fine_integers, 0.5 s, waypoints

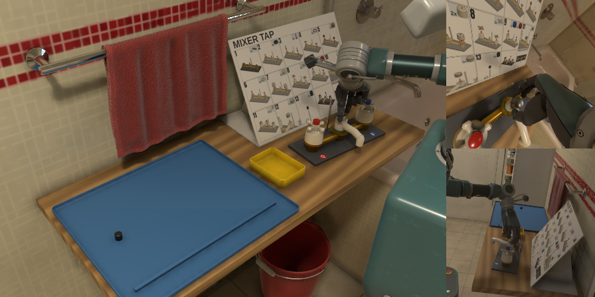R 387 -550 95, -1 0 -100, 18 -98 0, 35, tips 15 22 124, 24 72 125, 7 72 125, -10 40 66, -22 39 60. Base. Camera 49 486 698, 48 -67 -57, -81 -58 1
38745,-55048,9458,31261,2884,-116,3495,1517,2218,12399,2377,7218,12546,663,7209,12512,-987,4019,6590,-2154,3944,5951,0,0,0

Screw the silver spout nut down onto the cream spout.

38676,-54861,9206,30112,8864,-34,3540,1531,2285,12404,2406,7219,12544,665,7202,12516,-987,4019,6597,-2121,3931,5896,-4,0,1
